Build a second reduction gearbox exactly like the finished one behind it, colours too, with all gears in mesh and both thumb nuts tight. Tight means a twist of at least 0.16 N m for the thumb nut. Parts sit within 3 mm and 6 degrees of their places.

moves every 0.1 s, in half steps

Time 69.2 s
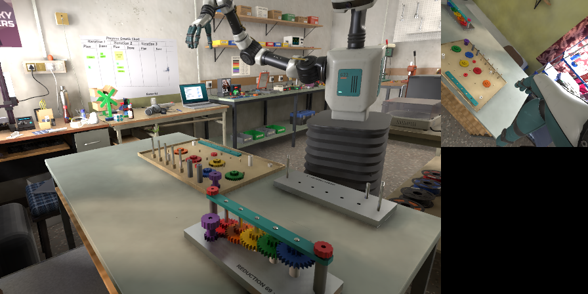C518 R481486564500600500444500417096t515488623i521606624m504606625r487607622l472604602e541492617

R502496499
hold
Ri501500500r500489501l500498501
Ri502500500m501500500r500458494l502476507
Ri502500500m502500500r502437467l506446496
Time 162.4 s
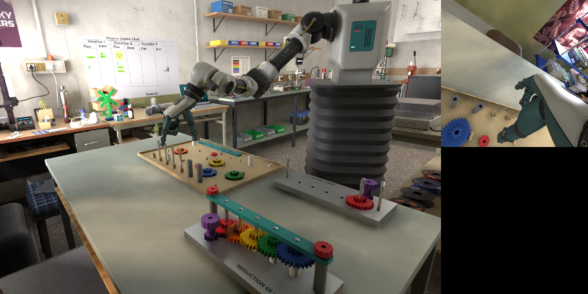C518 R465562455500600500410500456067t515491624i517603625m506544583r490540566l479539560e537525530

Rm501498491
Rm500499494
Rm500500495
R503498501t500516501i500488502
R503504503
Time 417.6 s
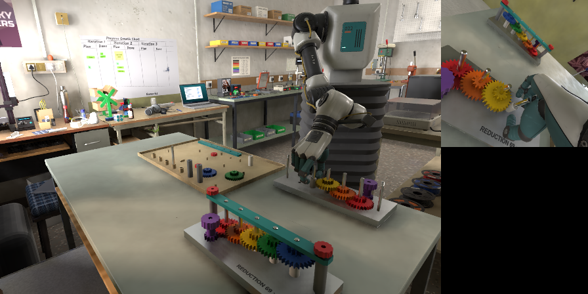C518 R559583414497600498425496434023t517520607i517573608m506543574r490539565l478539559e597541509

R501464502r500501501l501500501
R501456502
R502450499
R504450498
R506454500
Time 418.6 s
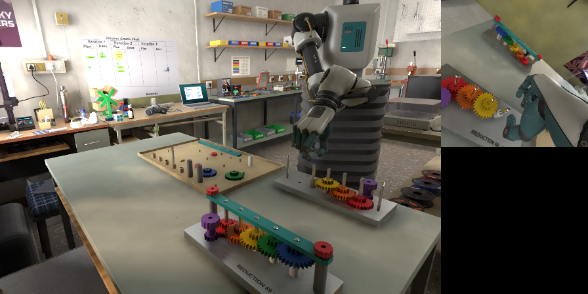C518 R559567413497600498425496434023t517520607i517573608m506543574r490540566l479539560e598538506

hold
R503496503
hold
R497494503
R490490506
R479482513500498500500
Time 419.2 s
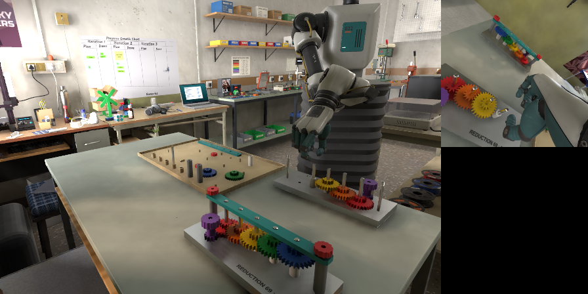C518 R558566414497600498425496434023t517520607i517573608m506543574r490540566l479539560e597539506

R470478521500494500500
R451480529500488500500
R437486537502484499500
R430490546502480499500
R426494552502478499500
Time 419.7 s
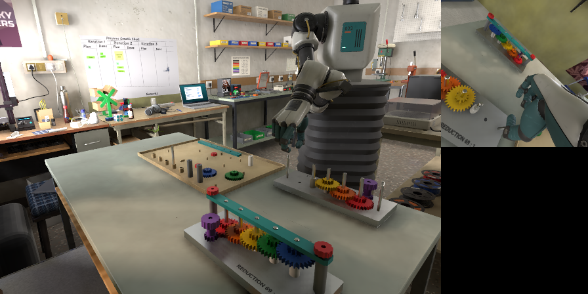C518 R545563421498600498433497426023t517520607i517573608m506543574r490540566l479539560e586543512

R427500554502478499500
R424502551501478497500
R421502550501476497500
R418504549502478499500
R420516548502478499500
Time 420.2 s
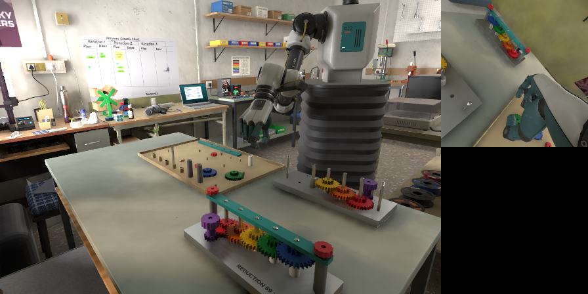C518 R524564434499600500449499414023t517520607i517573608m506543574r490540566l479539560e561545527

R429532542502478499500
R440546533499478498500
R453556524499482498500
R469552515500490500500
R482544508
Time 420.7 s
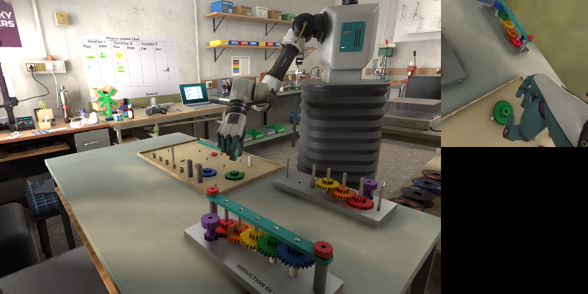C518 R510576442500600501464501407023t517520607i517573608m506543574r490540566l479539560e546541539

R491530504
R495518504
hold
R501500502
hold
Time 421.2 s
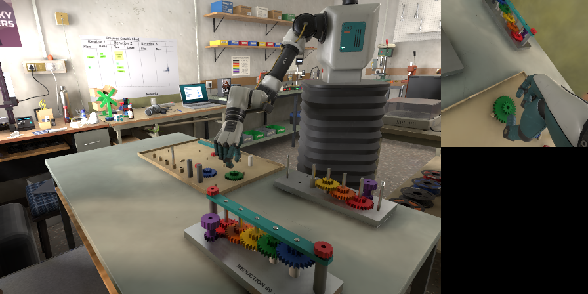C518 R508581443500600500464500407023t517520607i517573608m506543574r490540566l479539560e546541539

hold
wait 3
R503500501
R504504498
R502508499
R501508497
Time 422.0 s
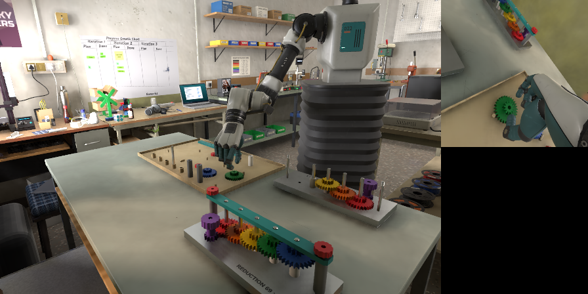C518 R508583442500600500464500407023t517520607i517573608m506543574r490540566l479539560e547542539

R502508499
R502508499
R502508499
R502508499
R503508501
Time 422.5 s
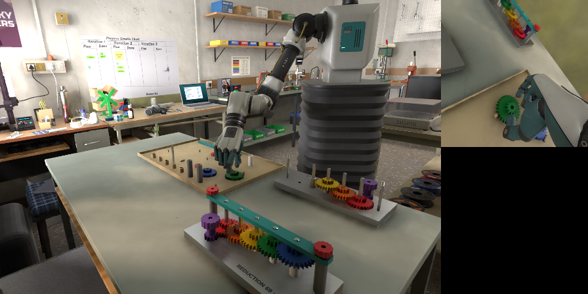C518 R508586442500600501464500407023t517520607i517573608m506543574r490540566l479539560e548542538

R503508501
R503508501
R503508501
R503508501
R503508503
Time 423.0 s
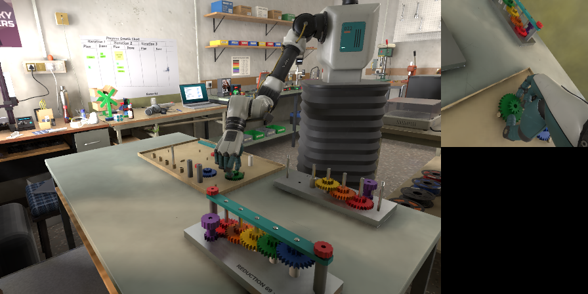C518 R508589442500600501464500407023t517520607i517573608m506543574r490540566l479539560e549543538

R503504501
hold
R503496501
hold
hold
Ri499500500
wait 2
Rt500506499i500495500
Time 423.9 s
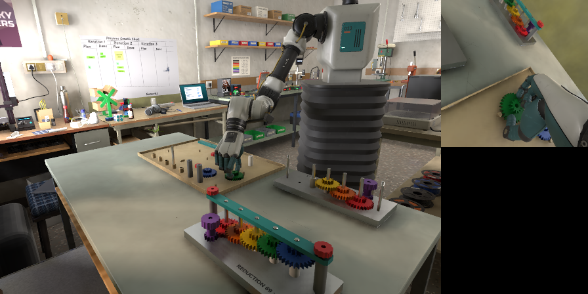C518 R508589442500600500464500407023t517520607i516573607m506543574r490540566l479539560e549543538

hold
Ri501495500
Ri501495500
Ri500495500
Rt500501500i500495500
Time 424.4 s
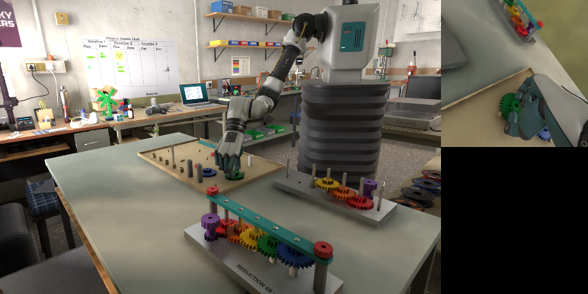C518 R508589442500600500464500407013t517526606i518566608m506543574r490540566l479539560e549543538

Rt500499500i500499499
R501498502t500501499i500498498m500500498r500500498l500500498
Rt501502499i501497498m501500497r500500497
R503500501t501504499i501496499m501500497l500500497
Rt500503500i500497500m500500497r500500497
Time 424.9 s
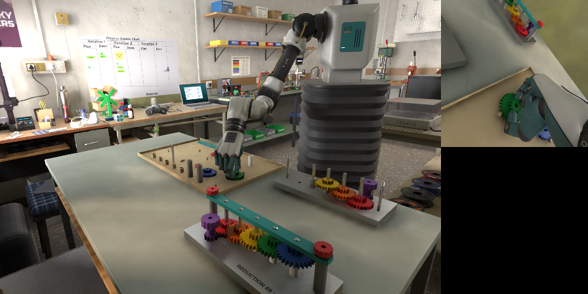C518 R508590442500600500464500407012t517527606i518565607m507543571r490540563l479540558e549543538

R503500501m500500497r500500497l501500498
Ri500496499m500500497l501500498
R501500502t500503499m500500497r500500497l500501498
Ri501495498m500500497l500500498
Rm500500497r500501497l500500498
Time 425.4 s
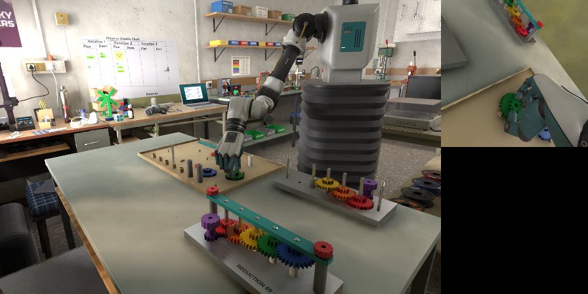C518 R508589442500600500464500407012t517528606i518565607m506543566r490540559l479540554e549543538

R503498501t500503498l500501498
Rm500501498r500501498l500501498
hold
Rt499500499i500497500m500501500r500502500
Rm500500502r500501501l500500501
Rm500500503r500500502l500500502
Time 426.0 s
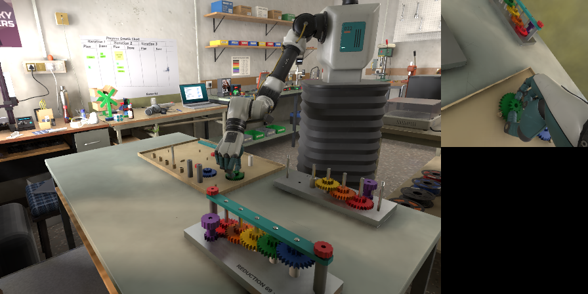C518 R508589442500600500464500407013t517527606i518565608m506544565r490542558l478541552e549543538

Rt499501499
R501500502t499502499
hold
Rt499503499i501496499m500500499r499501499l501500499
Rt499504498m500500498
R500498500t499503498i501495498m500500497r500501498l500501498
R500496500r500501498
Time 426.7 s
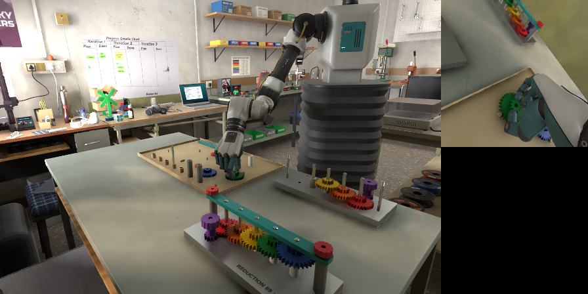C518 R508589442500600500464500407012t517528606i518565608m506544565r490542558l478541553e549543538

R500494500m500501498
R500490500t499501499i500496499m500501500
R502486499t499500499i500497499m500500502r500499501l501499501
R502482499m500499503r500499502l501499502
R502478499m500499503r500499503
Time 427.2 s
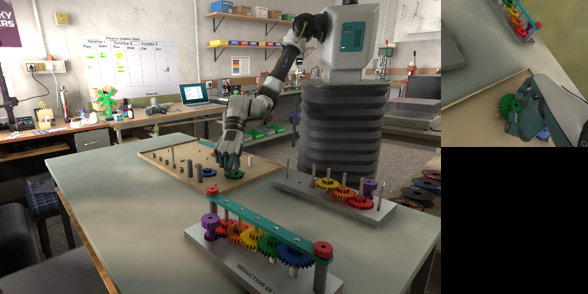C518 R508588442500600500464500407012t517527606i517565608m506544565r490542558l478541553e548542538

R506468498l500499502
R509458496
R520452490
R531450485
R541446479499502498500
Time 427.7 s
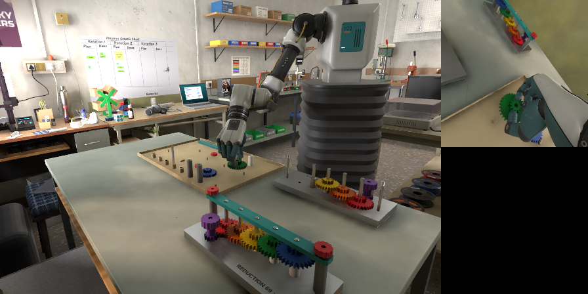C518 R511578440500600500464500407012t517527606i517565608m506544567r490542560l478540555e548542536

R542442476499504498500
R544442475499504498500
R547446476499504498500
R553456476
R558464474500504500500
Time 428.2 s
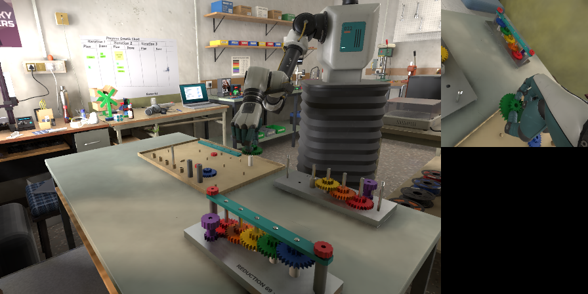C518 R523565433501600499461500408012t517527606i517565608m506544567r490542560l478540555e556543528

R562474468500504500500
R564480465499504498500
R564490467499504498500
R565494469
R563498470498504501500
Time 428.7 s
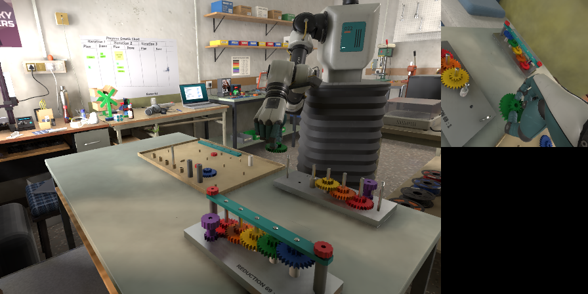C518 R538562425502600499458500409012t516527606i517565608m506544567r490542560l478540555e572544517

R562496468497504499500
R564498467499504498500
R564496465499504498500
R561502469
R552508474498502501500
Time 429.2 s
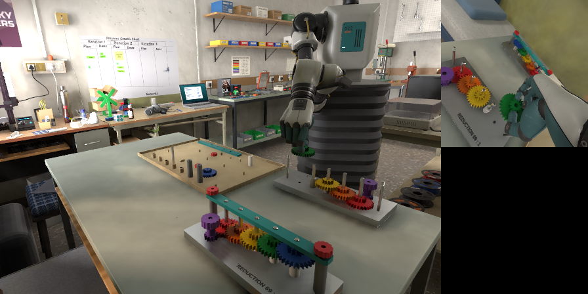C518 R554562416503600498455500411012t516527606i517565608m506544567r490542560l478540555e587541510

R537516485
R523524493
R511522500
R506516500
hold
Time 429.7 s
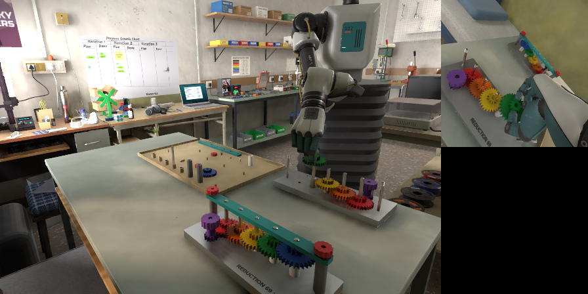C518 R559568413503600497454499411012t516527606i517565608m506544567r490542560l478540555e591541510

hold
hold
R503496503497502499500
R502496504495502498500
R502496506494504496500
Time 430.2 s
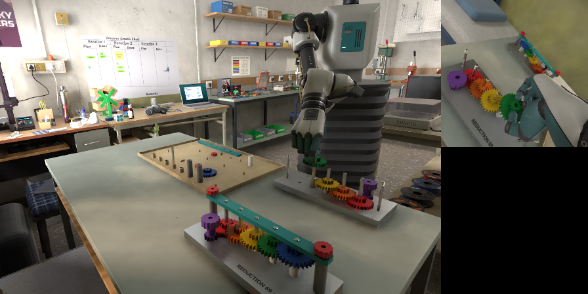C518 R559568413504600495453497412012t516527606i517565608m506544567r490542560l478540555e591542510

R502496506494504496500
R502496504
hold
hold
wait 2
R503498503
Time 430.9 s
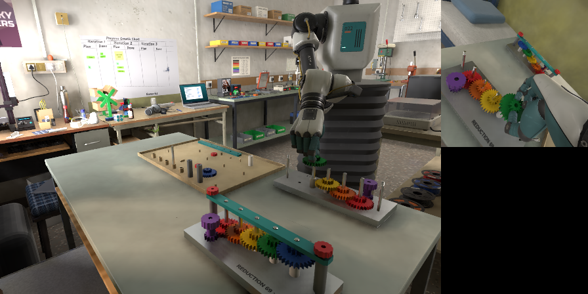C518 R559568414506600493452497412012t516527606i517565608m506544567r490542560l478540555e591543512

hold
R505500502
hold
R503500501
R501500502
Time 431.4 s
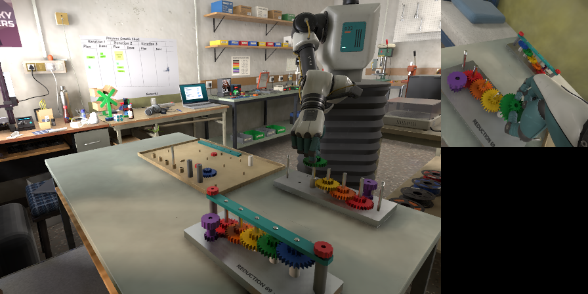C518 R560568414506600493452497412012t516527606i517565608m506544567r490542560l478540555e591543512

R501502502
R503504501
R503506501
R503506501
R503508501
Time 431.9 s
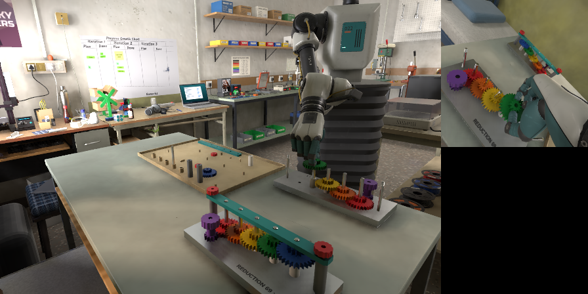C518 R560571414506600493452497412012t516527606i517565608m506544567r490542560l478540555e591543512

R503508501
R503508503
R503506503
R503508503
R503506501
